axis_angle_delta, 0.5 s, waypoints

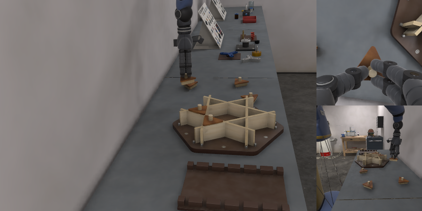R 788 -384 143, 1 7 -100, 3 100 7, 2, tips 0 -12 177, 15 12 179, -15 14 178. Camera 831 1172 669, 6 -91 -40, -100 -3 -7

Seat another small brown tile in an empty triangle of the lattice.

position: -8.8 14.7 0.0; rotation: 0.08 0.01 -1.00 7.0; gripper: 0.0; thumb: 0.0 0.4 -0.1; index: 0.0 -0.3 -0.1; middle: 0.0 -0.3 -0.1
